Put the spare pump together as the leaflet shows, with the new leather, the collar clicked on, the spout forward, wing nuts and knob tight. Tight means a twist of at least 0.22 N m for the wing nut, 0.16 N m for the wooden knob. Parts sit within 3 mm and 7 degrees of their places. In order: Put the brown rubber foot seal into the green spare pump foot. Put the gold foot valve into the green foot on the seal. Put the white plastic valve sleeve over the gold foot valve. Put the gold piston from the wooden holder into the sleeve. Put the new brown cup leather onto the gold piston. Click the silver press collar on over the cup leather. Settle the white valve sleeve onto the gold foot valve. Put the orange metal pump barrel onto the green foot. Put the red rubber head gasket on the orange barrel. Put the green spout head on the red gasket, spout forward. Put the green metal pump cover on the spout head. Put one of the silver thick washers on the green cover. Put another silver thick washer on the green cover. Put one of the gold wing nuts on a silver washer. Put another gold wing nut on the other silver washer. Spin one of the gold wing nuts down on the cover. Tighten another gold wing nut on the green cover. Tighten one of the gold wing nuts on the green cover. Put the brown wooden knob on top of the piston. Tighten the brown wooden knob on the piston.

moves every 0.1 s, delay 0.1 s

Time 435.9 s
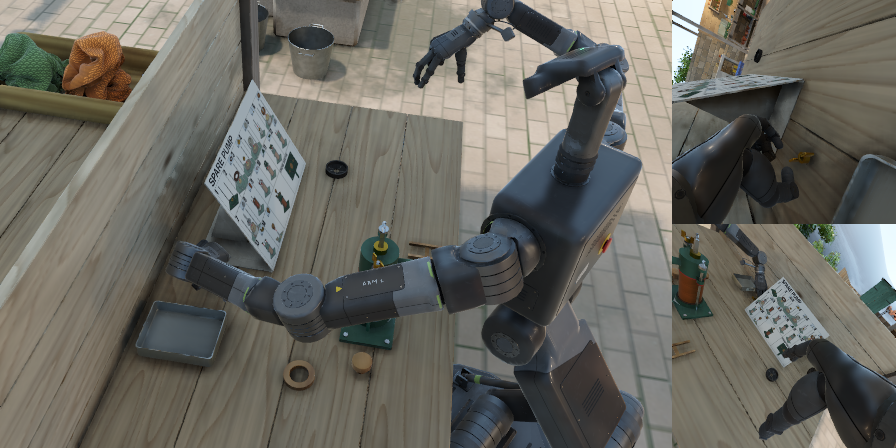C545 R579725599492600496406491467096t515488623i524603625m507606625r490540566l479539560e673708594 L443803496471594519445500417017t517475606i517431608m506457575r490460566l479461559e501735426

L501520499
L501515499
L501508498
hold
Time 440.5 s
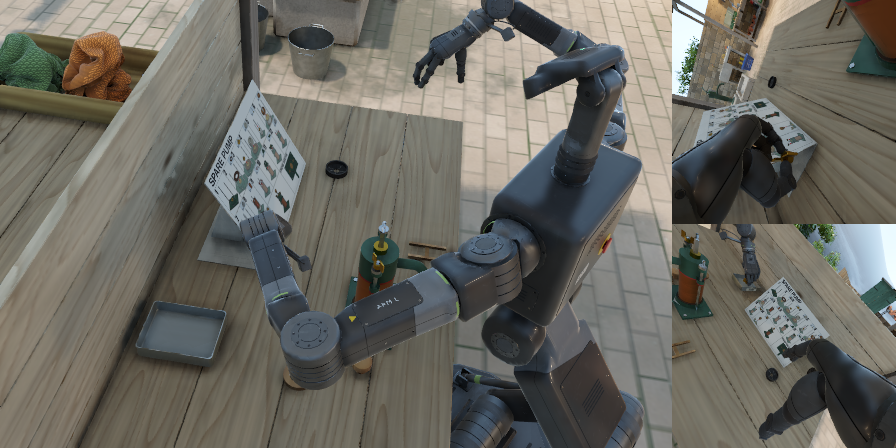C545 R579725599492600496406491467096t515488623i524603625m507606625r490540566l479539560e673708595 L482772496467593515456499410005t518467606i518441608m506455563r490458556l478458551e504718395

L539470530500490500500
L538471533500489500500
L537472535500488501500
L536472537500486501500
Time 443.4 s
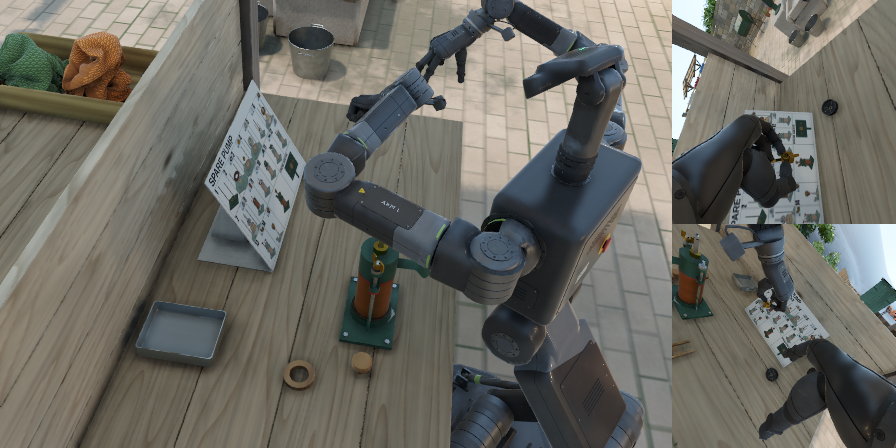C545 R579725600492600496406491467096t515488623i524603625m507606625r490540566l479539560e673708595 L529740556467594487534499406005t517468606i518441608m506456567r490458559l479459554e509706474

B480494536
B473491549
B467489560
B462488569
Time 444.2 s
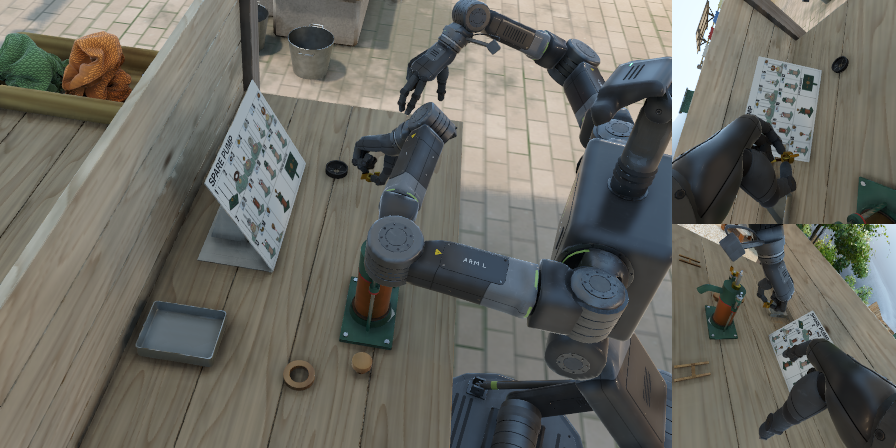C545 R565725572494600494422491438096t515488623i524603625m507606625r490540566l479539560e657708598 L532739515473594477563499423005t517468606i518441608m506456567r490458559l479459554e537706435

B467489560
B473491550
B479494538
B487497522
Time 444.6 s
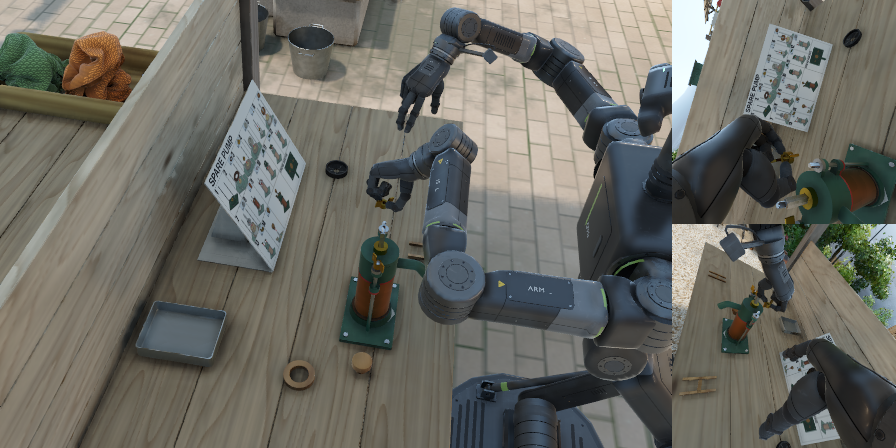C545 R562725557495600493434491425096t515488623i524603625m507606625r490540566l479539560e646708598 L540739495477594473576500435005t517468606i518441608m506456567r490458559l479459554e562706414

hold
hold
hold
hold
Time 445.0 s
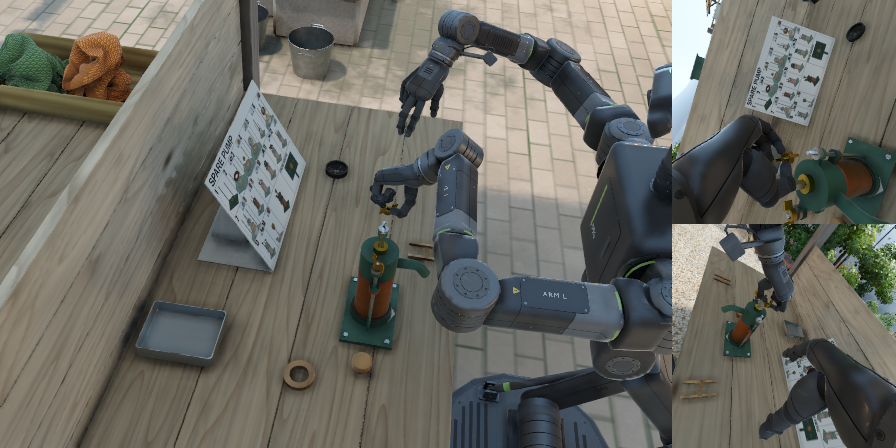C545 R561725555495600493435491424096t515488623i524603625m507606625r490540566l479539560e645708598 L540740493478594473577499436005t517468606i518441608m506456567r490458559l479459554e564706412

hold
hold
hold
hold
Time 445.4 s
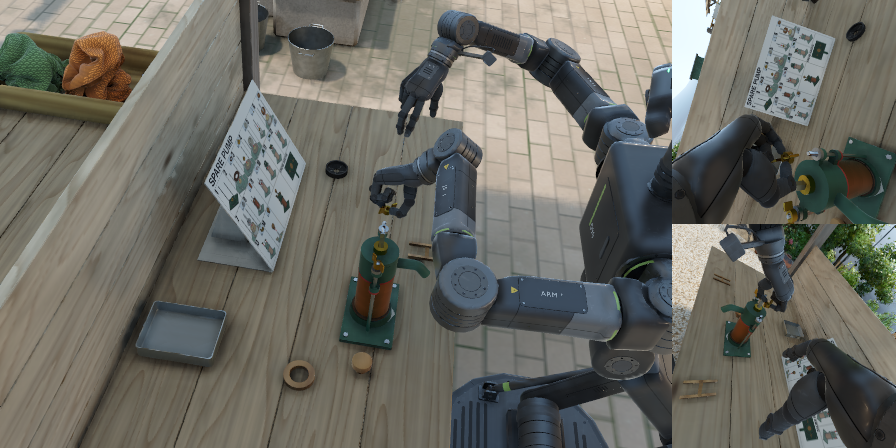C545 R561725556495600493435491424096t515488623i524603625m507606625r490540566l479539560e645708598 L540740493478594473577499436005t517468606i518441608m506456567r490458559l479459554e564706412

hold
L500505501
L501512503
L502518503
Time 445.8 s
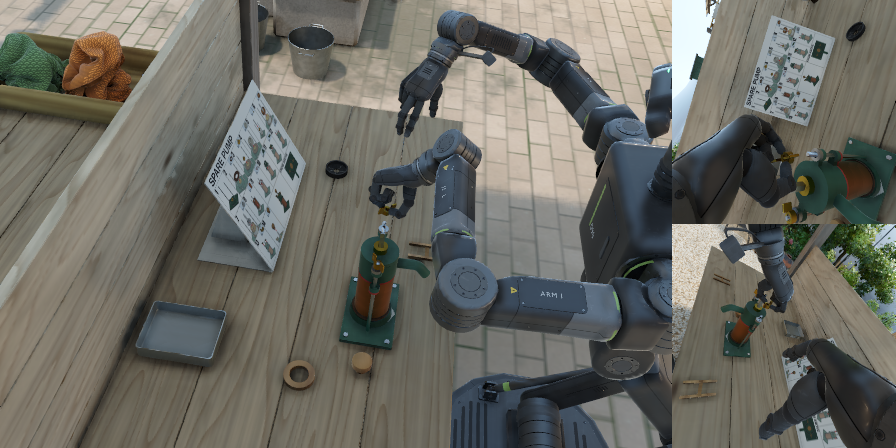C545 R561725556495600493435491424096t515488623i524603625m507606625r490540566l479539560e645708598 L540741494478594473577499436005t517468606i518441608m506456567r490458559l479459554e564706413

L502519501
L501513499t501498499i501503499m500500501r500500501
hold
hold
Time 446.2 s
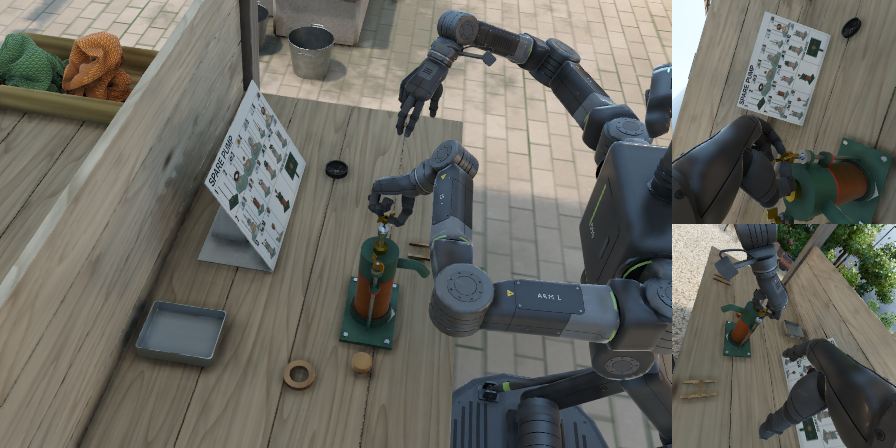C545 R561725556495600493435491424096t515488623i524603625m507606625r490540566l479539560e645708598 L540748495478594473577499436005t518468607i518441608m506456567r490459560l479459554e564710413

hold
L501499499500500498500
L501498500499501496500
L500498501497500494500
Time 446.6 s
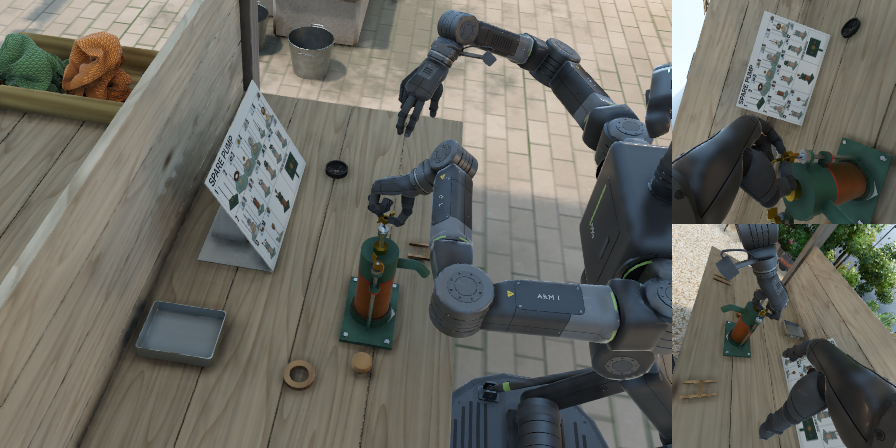C545 R561725556495600493435491424096t515488623i524603625m507606625r490540566l479539560e645708598 L540748495480594472577498436005t518468607i519441608m506456568r490458560l479459554e564710413

L500498501497500494500
L500498501497500494500
L501498501497500494500
L501497500497500494500
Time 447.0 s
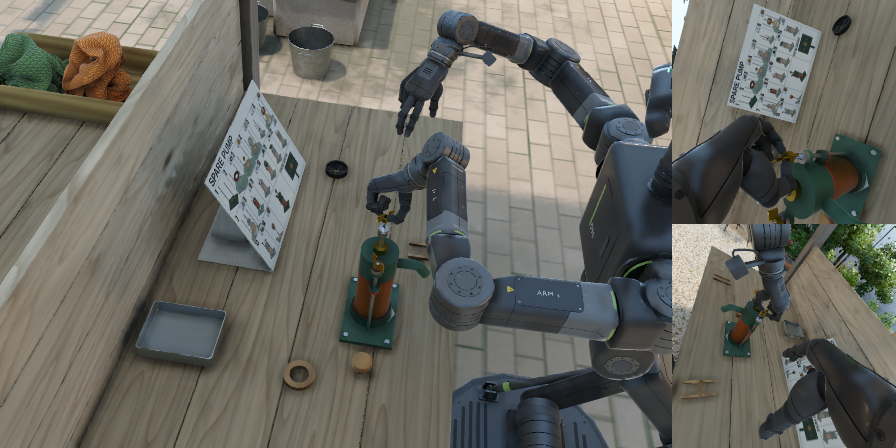C545 R561725556495600493435491424096t515488623i524603625m507606625r490540566l479539560e645708598 L540747495488594468576488436005t518468607i519441608m506456568r490458560l479459554e565710416

L500497500498500496500
L500498500499500498500
hold
hold
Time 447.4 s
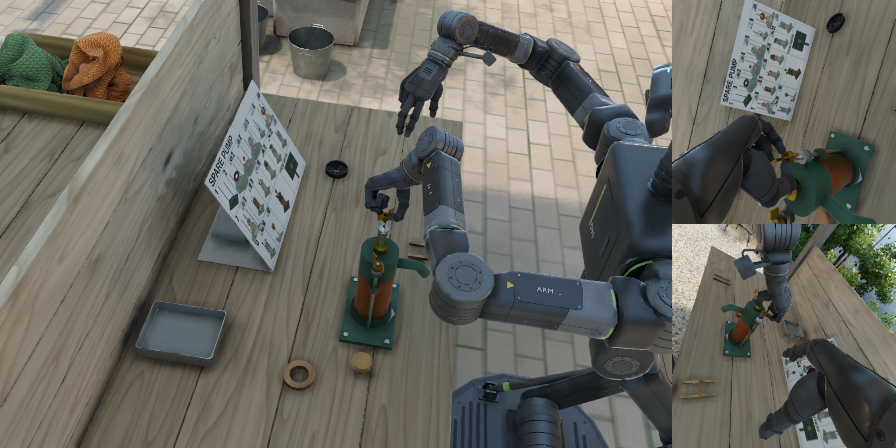C545 R561725556495600493435491424096t515488623i524603625m507606625r490540566l479539560e645708598 L540747496493594466575483436005t518468607i519441608m506456568r490458560l479459554e565709418

L501501497
L501503496
L501505497
L501505499
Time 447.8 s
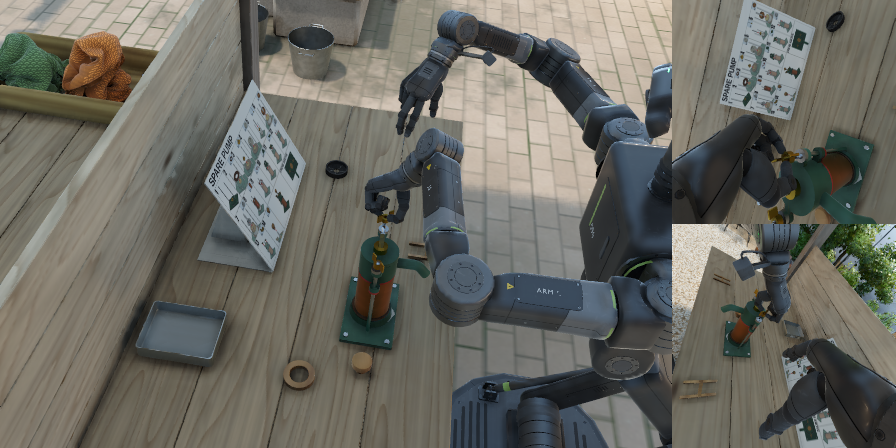C545 R561725556495600493435491424096t515488623i524603625m507606625r490540566l479539560e645708598 L540748495493594466575483436005t518468607i519441608m506456568r490458560l479459554e565709418

L502505499
L502505499
L501505499
L501505499
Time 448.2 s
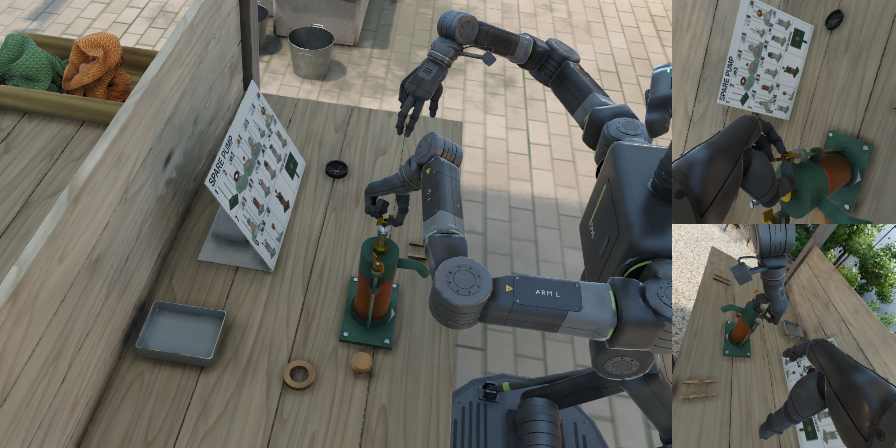C545 R561725556495600493435491424096t515488623i524603625m507606625r490540566l479539560e645708598 L541750495493594466575483436005t518468607i519441609m506456568r490458560l479459554e565711418

L501504499t500498498i500504498
L501504499m500500499r500500499
Ll500500499
Lt500499499i501503499
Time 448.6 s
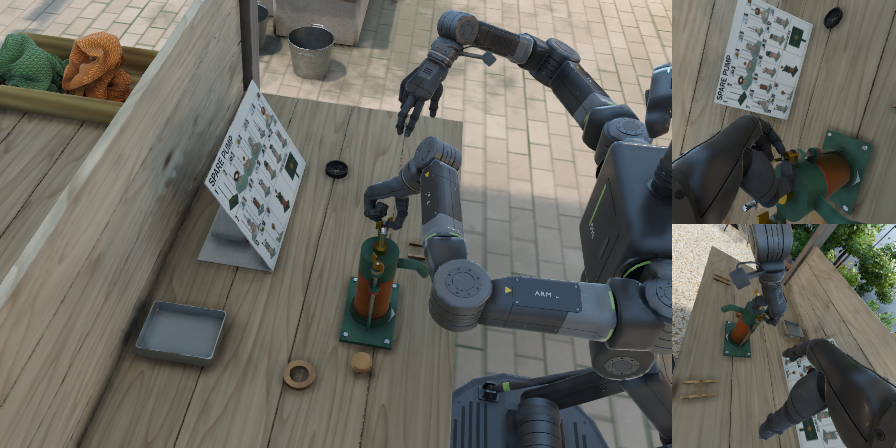C545 R561725556495600493435491424096t515488623i524603625m507606625r490540566l479539560e645708598 L540752495492594466575483436005t518468606i518441608m506456567r490458560l479459554e565712417

Li501504498
Lt500498498
Lt500497498i500505497m500500499r500499499
Lt500499499i500503499
Lt501500500i501500500m500500501r500501500
Lt500501500i500499500m500500501r500501501
Lt500502500i500498500
Lt500503501i499497500
Lt500504501i500497500
L501499499t499507500i499493500m500500503r500500502l500500502
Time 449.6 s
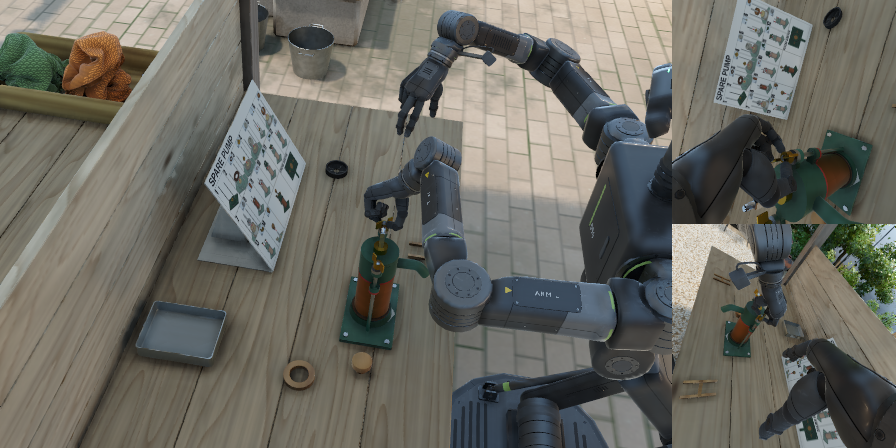C545 R561726556495600493435491424096t515488623i524603625m507606625r490540566l479539560e645708598 L541753495493594466575483436008t518469606i518438609m506456567r490459559l478459553e565712417

Lt499504500i499494499m500500505r500501504l500500503
Lm500500505r500501505
Lm500500504r500501504
L501496499l500500502
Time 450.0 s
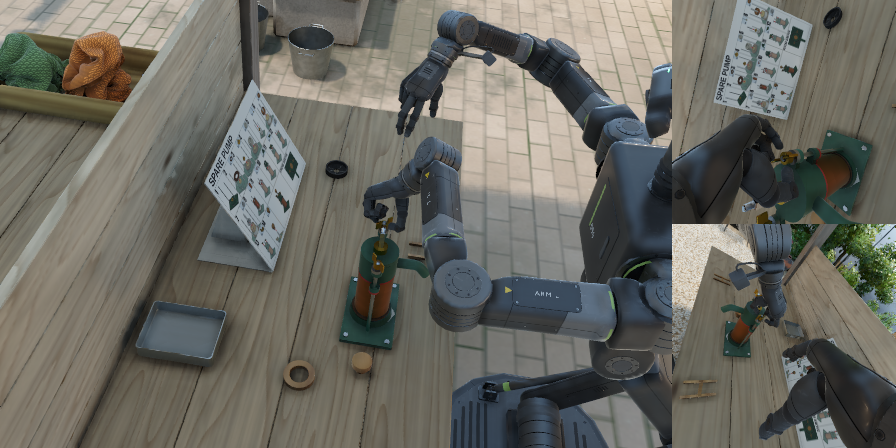C545 R561725556495600493435491424096t515488623i524603625m507606625r490540566l479539560e645708598 L541753495493594466575483436016t517475607i517431608m506456572r490460564l478459556e565712417

L501491499r500500502
L501486499m500500501l501502503
L501483499e500488502
L501480498l500501501
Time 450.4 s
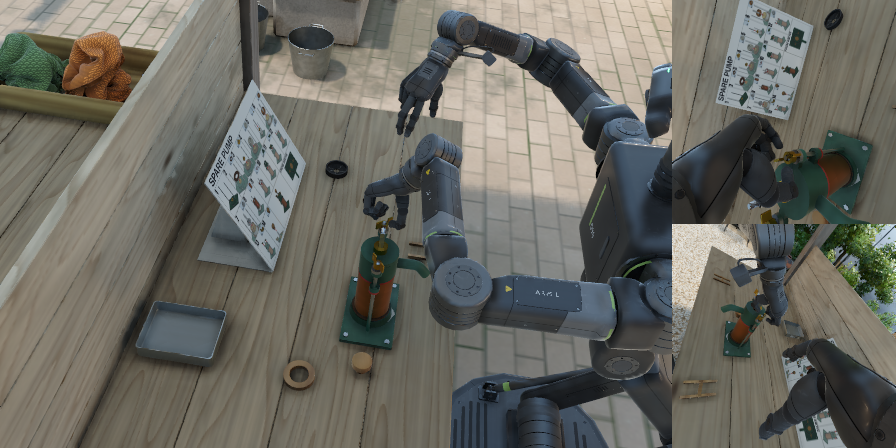C545 R561725556495600493435491424096t515488623i524603625m507606625r490540566l479539560e645708598 L541750495493594466575483436016t517475607i517431608m506456574r490460566l479460558e565711418

L501477498
L501480498
hold
hold
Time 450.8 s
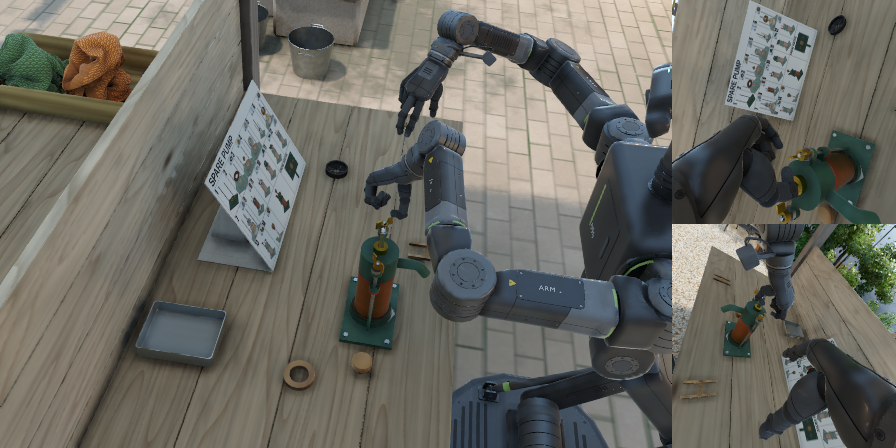C545 R561725556495600493435491424096t515488623i524603625m507606625r490540566l479539560e645708598 L541742495492594466575483436016t517475607i517431608m506456574r490460566l478461559e565706418

hold
Lt501500500
Lt513493502i499491505m500500506r500500501
L501498499t536476500i500469510m498490532r499502514l500501506
Lt546458489i502446502m497447550r496476546l496492530
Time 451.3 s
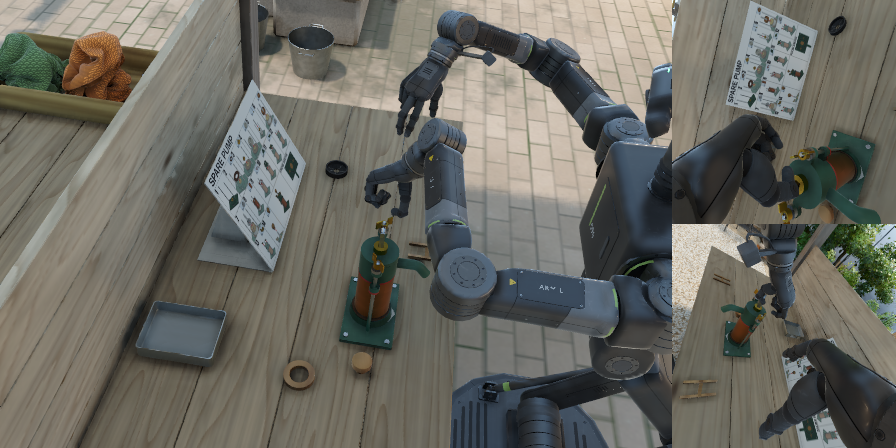C545 R561725556495600493435491424096t515488623i524603625m507606625r490540566l479539560e645708598 L541742495493594466575483436016t520474608i517429609m506457576r490460567l478461559e565706418

Lt535445475i507440484m498403528r493425547l486456544
Lt508445467i509459480m500404493r493396512l478427525
Lt491461474i508482486r496421484l485431497
Lt492482485i504497497m501489492r500475487l494467488
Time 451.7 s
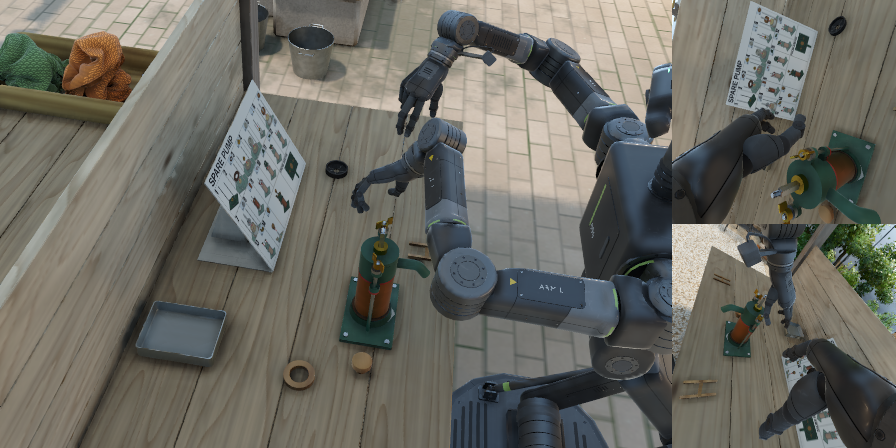C545 R561725556495600493435491424096t515488623i524603625m507606625r490540566l479539560e645708598 L541742495493594466575483436036t568408581i524360600m504357612r483372613l460404604e565706418

Lt493496499i502504505m501509507r500499498l499489492
Lt494507511i502512511m501555521r502529516l500504503
Lt488515518i502524518m501596494r505577508l508538513
Lt480520517i502526517m501591453r507596468l517573493
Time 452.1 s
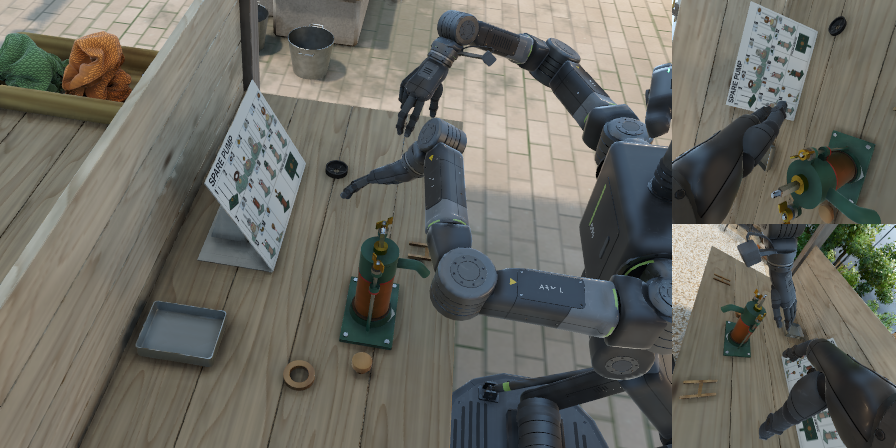C545 R561725556495600493435491424096t515488623i524603625m507606625r490540566l479539560e645708598 L541742495493594466575483436010t556402581i527367607m505388625r484379615l459388595e565706418

Lt480515509m499549440r505567443l517567460
Lt485508503i500509505r502522450l519532451
Lt494503501l505505471
Lt499503501m500500496r500499494l500500492
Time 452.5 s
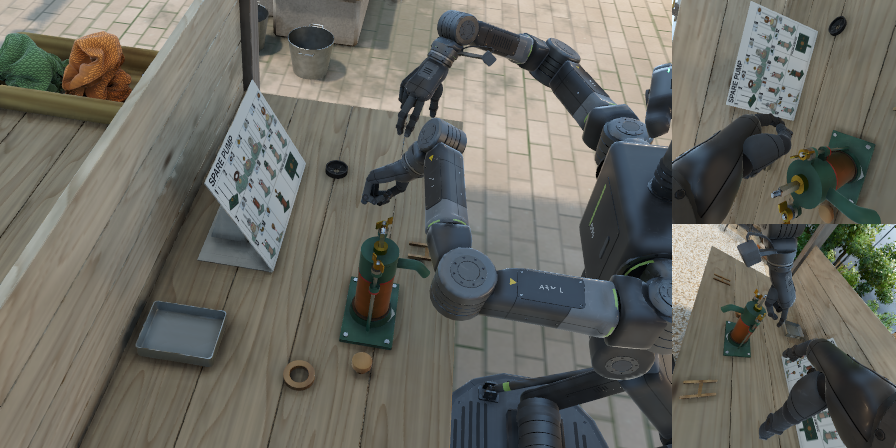C545 R561725556495600493435491424096t515488623i524603625m507606625r490540566l479539560e645708598 L541742495493594466575483436000t535419594i529389621m505460568r490464566l479463565e565706418

Rt501500500i500503499 Lr500499497l500500497
Rt518509502i500509496m500503500r500500501 Lt500502500
Rt548539497i501519491m499516497r499500517l500499506
Rt558569479i502531480m499530490r496526548l496507529 Lt499500500
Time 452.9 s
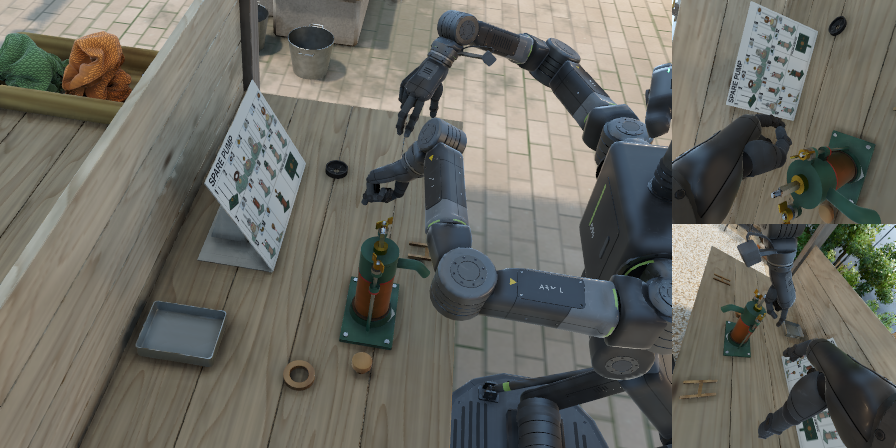C545 R561725556495600493435491424096t519490624i524606624m507607625r490540566l479539560e645708598 L541742495493594466575483436000t534422594i529390622m505460564r490462559l478463555e565706418

Rt536587459i503530477m498538481r491578546l487540543
Rt498578456i502521481m499525485r493597514l478575523
Rt481548471m499512491r496575483l483570499
Rt483520489i500504496m499507493r501524488l495538486
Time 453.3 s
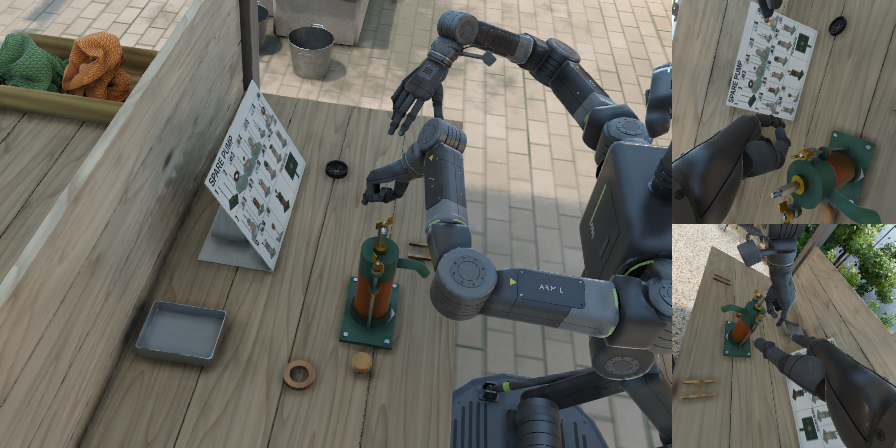C545 R561725556495600493435491424046t577581587i526637604m505646609r482610619l463578605e645708598 L541742495493594466575483436000t533422594i529390622m505460564r490462559l478463555e565706418

Rt492504500i501501499m500496503r501504498l501510493
Rt494495508i502491508m500449521r502477514l502498502
Rt488487515i503483514m501401502r505424508l508460513
Rt480481515i502475517m501405458r507403469l516425492
